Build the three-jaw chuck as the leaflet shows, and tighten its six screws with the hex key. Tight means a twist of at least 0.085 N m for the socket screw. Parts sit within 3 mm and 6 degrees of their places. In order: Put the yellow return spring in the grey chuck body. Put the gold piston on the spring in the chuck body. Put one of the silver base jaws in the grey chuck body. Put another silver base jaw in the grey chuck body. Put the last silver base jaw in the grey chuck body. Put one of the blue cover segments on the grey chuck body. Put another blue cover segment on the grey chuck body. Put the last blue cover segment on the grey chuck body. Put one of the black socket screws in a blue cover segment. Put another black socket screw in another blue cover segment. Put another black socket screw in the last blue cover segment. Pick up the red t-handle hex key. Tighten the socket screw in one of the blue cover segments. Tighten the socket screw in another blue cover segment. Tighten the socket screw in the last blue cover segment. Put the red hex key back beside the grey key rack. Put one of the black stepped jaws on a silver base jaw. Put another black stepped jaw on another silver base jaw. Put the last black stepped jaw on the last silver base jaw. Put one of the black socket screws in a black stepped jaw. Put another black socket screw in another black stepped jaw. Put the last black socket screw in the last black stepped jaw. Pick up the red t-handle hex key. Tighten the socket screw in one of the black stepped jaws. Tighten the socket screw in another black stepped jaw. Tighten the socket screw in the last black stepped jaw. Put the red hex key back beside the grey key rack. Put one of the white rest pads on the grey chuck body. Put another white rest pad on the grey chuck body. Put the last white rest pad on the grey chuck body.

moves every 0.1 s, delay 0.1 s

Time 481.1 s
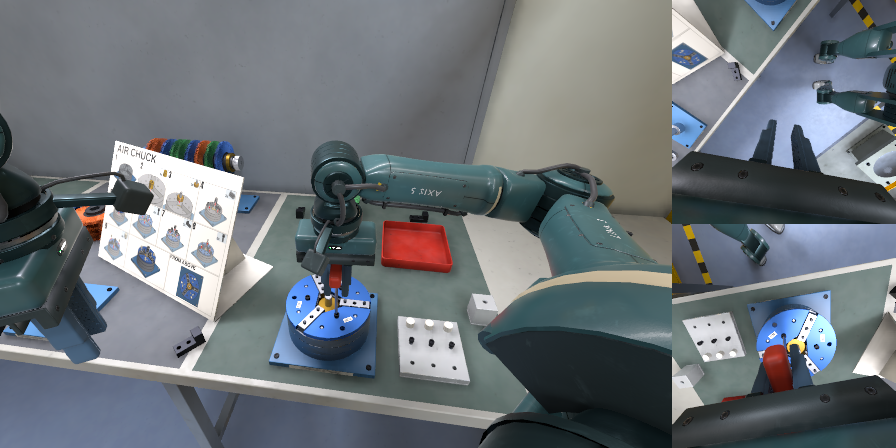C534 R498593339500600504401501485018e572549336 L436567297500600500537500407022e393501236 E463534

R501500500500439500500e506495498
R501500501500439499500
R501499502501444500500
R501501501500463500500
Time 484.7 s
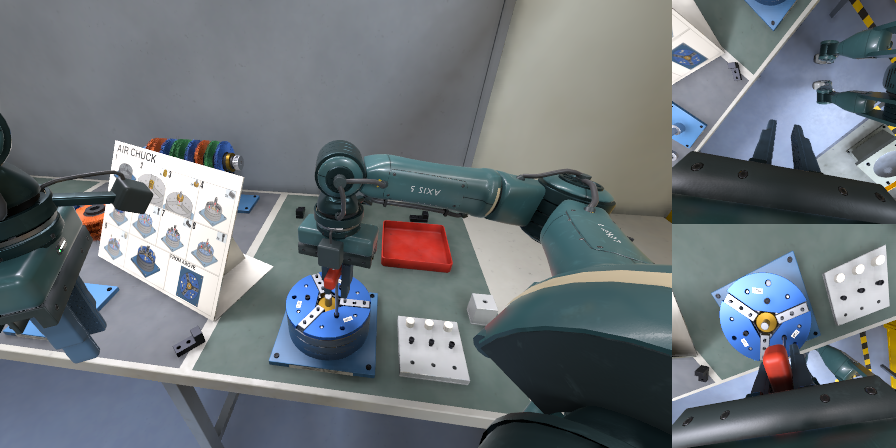C534 R498595340498600497587500450018e573551336 L436567297500600500537500407022e393501236 E463534

R500500500500552500500
R500499500500533501500
R500497500500513501500
R500496500
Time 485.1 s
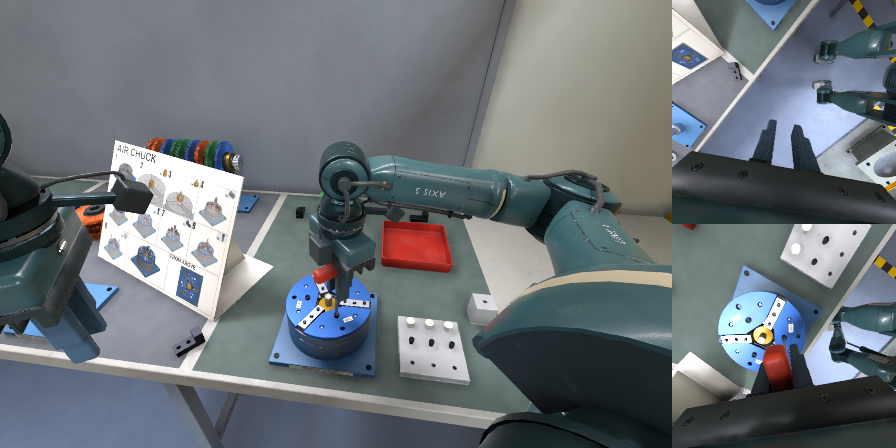C534 R498595339497600498552500415018e573551335 L436567297500600500537500407022e393501235 E463534

R499495501500496500500
R499497501500475500500
R500499501500453500500
R500500500501442500500
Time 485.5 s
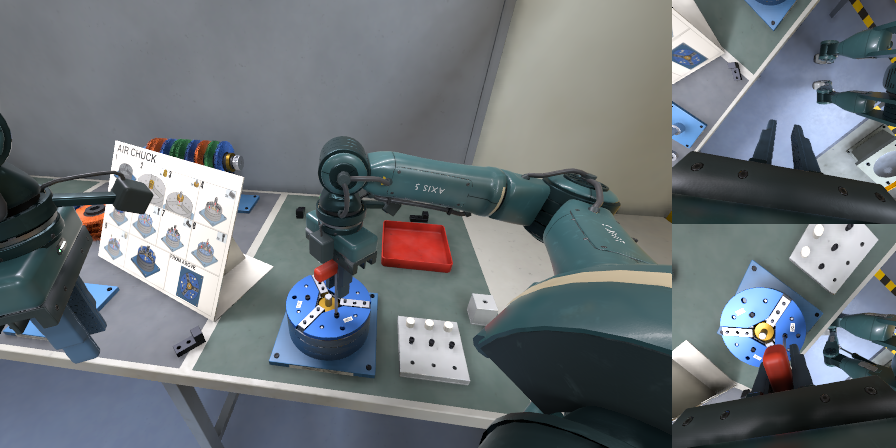C534 R498593340498600497571500429018e573551335 L436567297500600500537500407022e393501236 E463534

R499500500501440500500e494497503
R498500500500439499500
R498499500500440499500
R499500499500440500500
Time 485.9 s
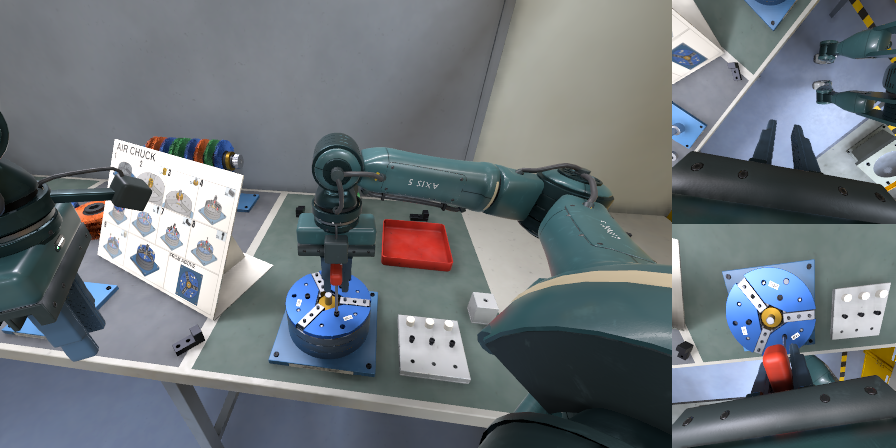C534 R497592340502600496598499520018e570550337 L436566297500600500537500407022e393500235 E463534

R499500499500440500500
R499500499500439500500
R499500499500439500500
R500500499500439500500
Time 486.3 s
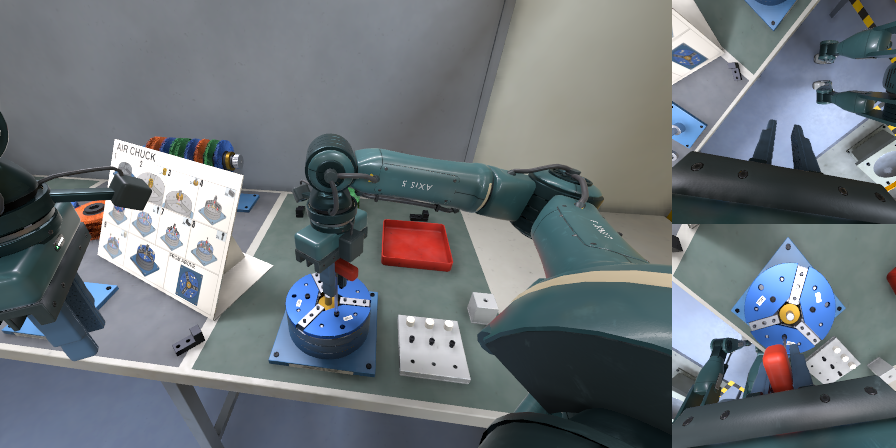C534 R497593339504600498547500588018e569550337 L436566297500600500537500407022e393500235 E463534

R500500499500440500500e501497500
R500500499501440500500
R501500499501439500500
R502500499500440499500
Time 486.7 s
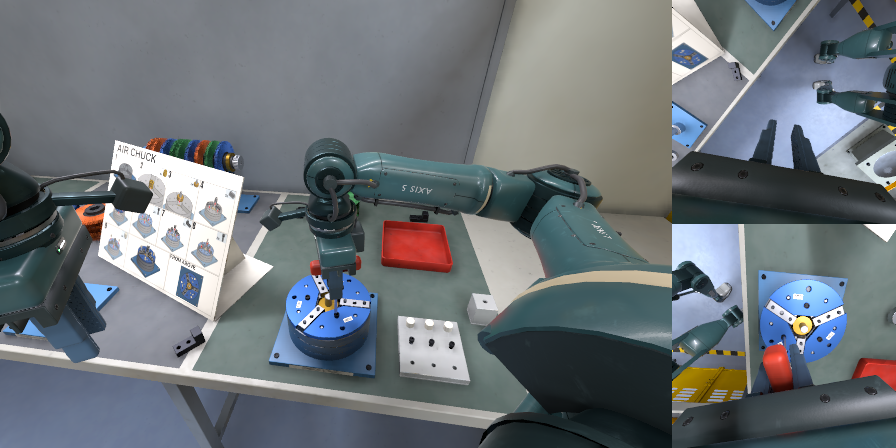C534 R497593339504600501473500596018e569550337 L436567297500600500537500407022e393501236 E463534

R501500499500439499500
R501500499500440499500
R501500499500439499500
R501499500500439500500e506495498
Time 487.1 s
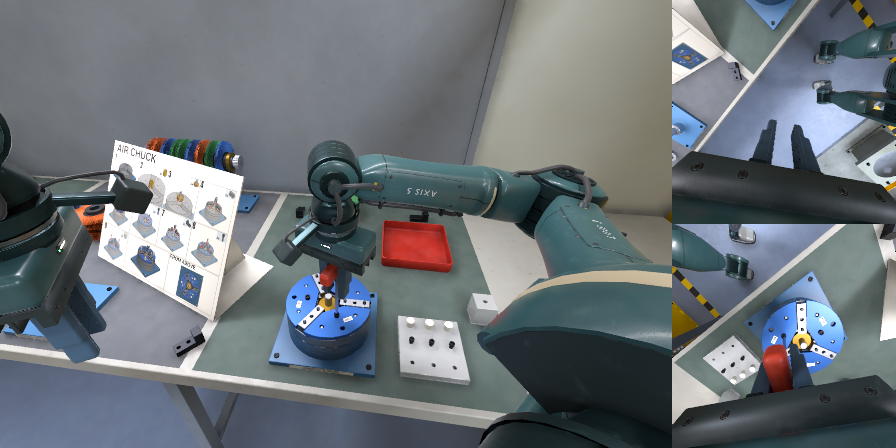C534 R497593339502600504408501540018e570550337 L436567297500600500537500407022e393501236 E463534

R501500500500439500500
R501500500500438500500
R501500500500439499500
R501499501500440499500
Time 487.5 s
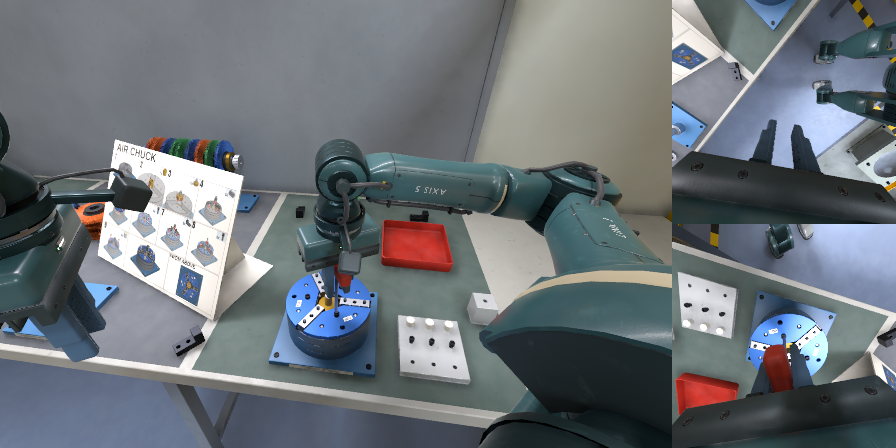C534 R498593338499600503416501445018e573549336 L436566297500600500537500407022e393501235 E463534

R501500502500444500500
R500501501500464500500
R500503500500486500500
R500504500
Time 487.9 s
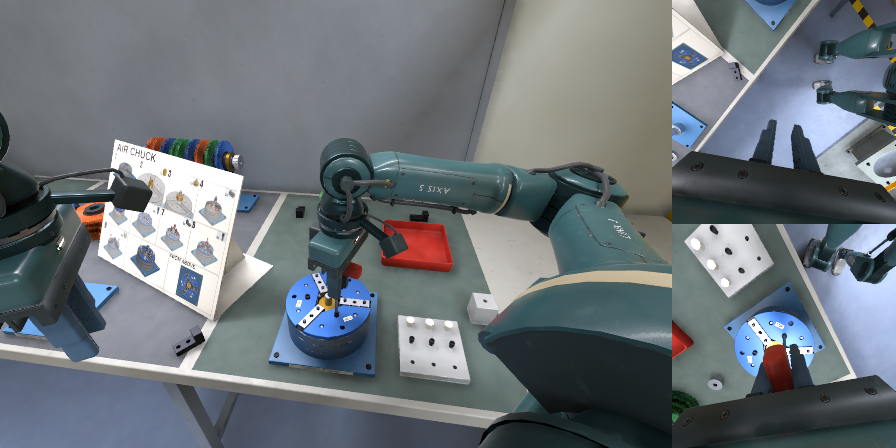C534 R498593339497600502457500410018e574549335 L436566297500600500537500407022e393501235 E463534

R500504500
R500503500501500500500
hold
hold
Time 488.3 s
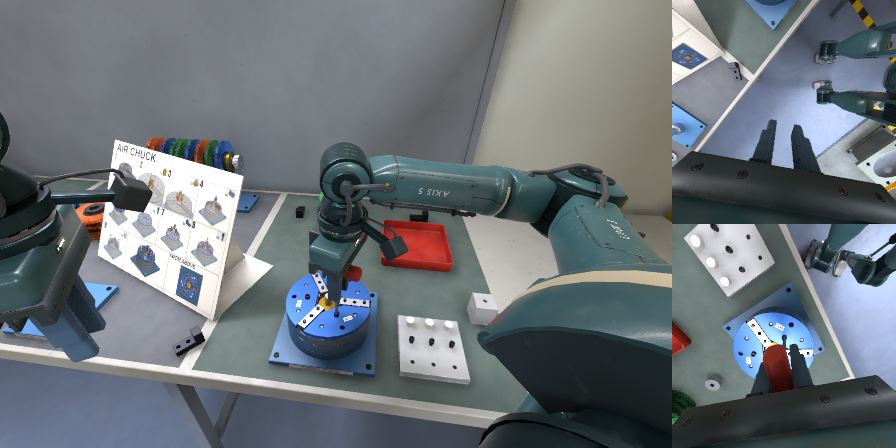C534 R498594339497600502457501410018e574549335 L436566297500600500537500407022e393501235 E463534

hold
R499501500500522500500
R499501500500545501500e498498501
R499501500500555501500
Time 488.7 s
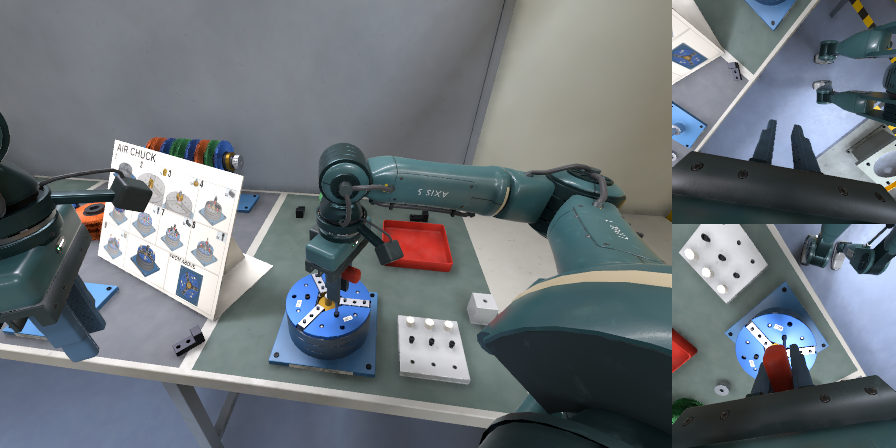C534 R498594339498600503439501421018e574549335 L436566297500600500537500407022e393501236 E463534

R499501500500556501500
R498501500500556501500
R498501501500556501500
R498501501500556501500
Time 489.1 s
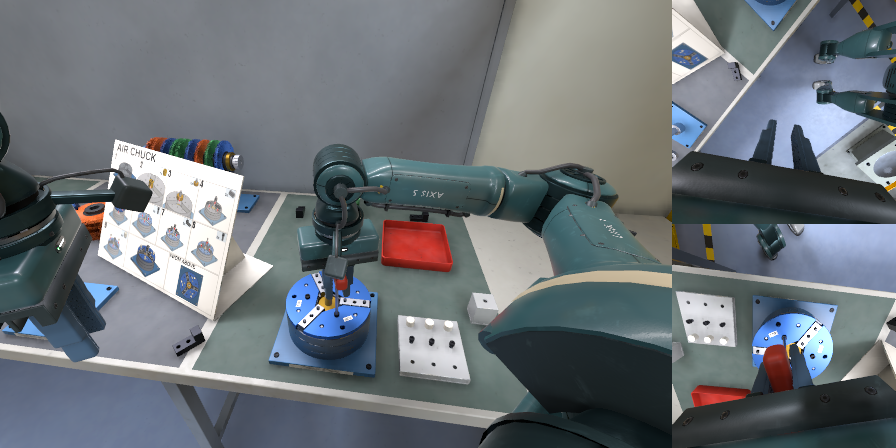C534 R498594338501600504401501490018e572549336 L436566297500600500537500407022e393501236 E463534

R499501501500556501500
R499501501501555501500
R499501501500556500500e495498502
R499501502500556500500
